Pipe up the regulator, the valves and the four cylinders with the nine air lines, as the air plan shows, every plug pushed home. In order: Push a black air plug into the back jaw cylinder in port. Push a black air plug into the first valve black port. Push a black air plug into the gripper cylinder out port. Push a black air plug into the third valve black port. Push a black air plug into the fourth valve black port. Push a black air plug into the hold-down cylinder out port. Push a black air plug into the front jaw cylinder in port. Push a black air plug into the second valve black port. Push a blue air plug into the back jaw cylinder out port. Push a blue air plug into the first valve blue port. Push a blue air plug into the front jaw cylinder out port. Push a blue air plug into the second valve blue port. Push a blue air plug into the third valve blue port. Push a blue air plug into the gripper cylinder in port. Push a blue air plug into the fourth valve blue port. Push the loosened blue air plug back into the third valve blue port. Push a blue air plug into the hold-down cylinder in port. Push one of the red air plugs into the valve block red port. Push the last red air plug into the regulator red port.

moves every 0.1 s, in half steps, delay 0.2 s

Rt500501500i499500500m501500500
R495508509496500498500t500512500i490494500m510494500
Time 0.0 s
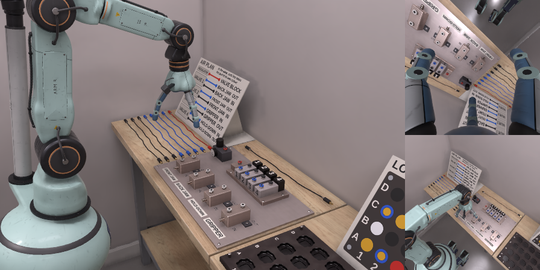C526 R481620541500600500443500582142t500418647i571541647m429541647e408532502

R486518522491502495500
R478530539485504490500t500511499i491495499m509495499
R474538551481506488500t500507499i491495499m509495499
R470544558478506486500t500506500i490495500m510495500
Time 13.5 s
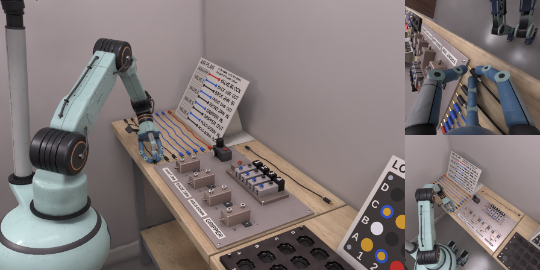C526 R452683585522564427481576562016t500480647i513506648m487506648e427579572

hold
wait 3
R502488500
R502476498502500502500
R499464494509496505500
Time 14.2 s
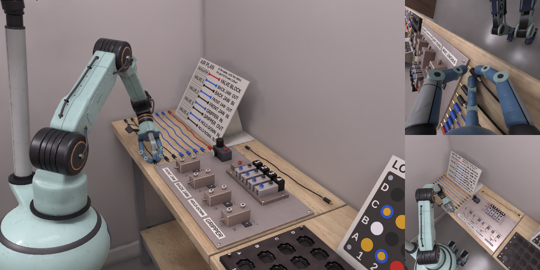C526 R452682585522564427481577562016t500480647i513506649m487506649e426579572

R499456488517492506500
R496454478523492507500
R494456468523490509500
R494460462523490509500
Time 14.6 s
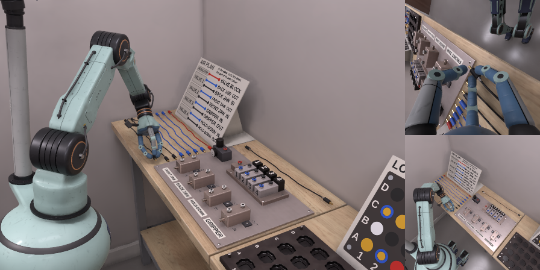C526 R452675583523571434476570567016t500480647i513507649m487507649e425566563

R496464460523490509500
R498468462525492511500
R502470464525492511500
R508472467525496511500
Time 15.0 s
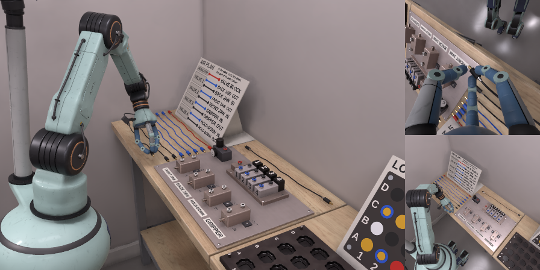C526 R451667576522584450466555576016t500480647i513507649m487507649e423550546

R511474469525500511500
R514474466525500511500
R516476464526500513500
R516478462526500513500
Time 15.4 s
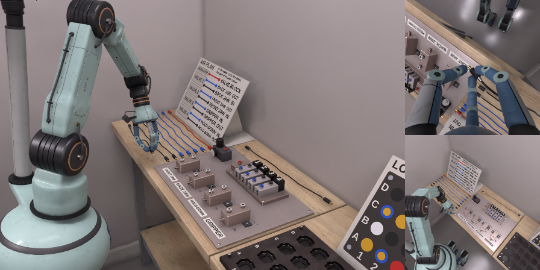C526 R453661568515594470460533585016t500480647i513507649m487507649e422541529

R518480462526500513500
R520482462526500513500
R522486461523500511500
R519490468519500508500
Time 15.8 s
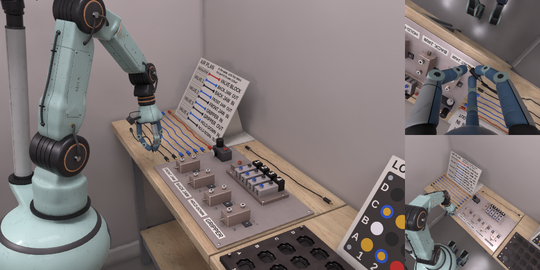C526 R456657561506599487458514589016t500480647i513507649m487507649e418535514

R515494476513500507500
R509496489506500503500
hold
hold
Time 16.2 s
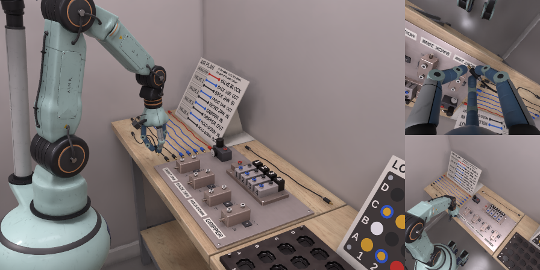C526 R459655555499600500457500590016t500480647i513507649m487507649e416534508

hold
hold
hold
hold
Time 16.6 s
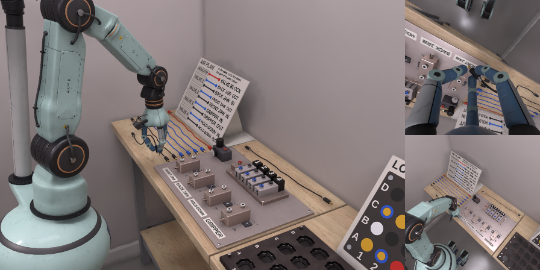C526 R459655555500600500457500590016t500480647i513507649m487507649e416534508

hold
hold
R507500487506500503500
R517500476513500505500
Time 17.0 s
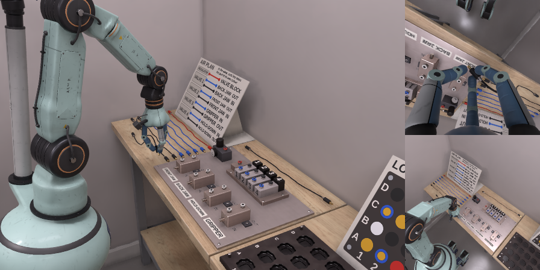C526 R459655555500600500457500590016t500480647i513507649m487507649e416534508

R526500465519500508500
R534500458521500512500
R539500455526500513500
R541502457525500511500
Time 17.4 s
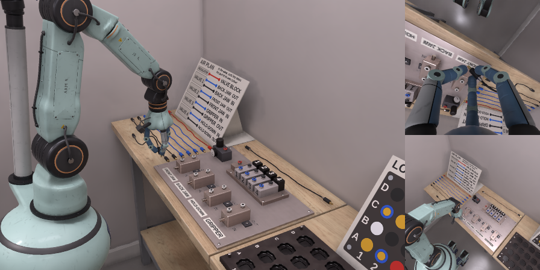C526 R463655550495599510458488590016t500480647i513507649m487507649e415533506

R541502457525500511500
R542502459528500513500
R542502465528500513500
R545504473528498513500
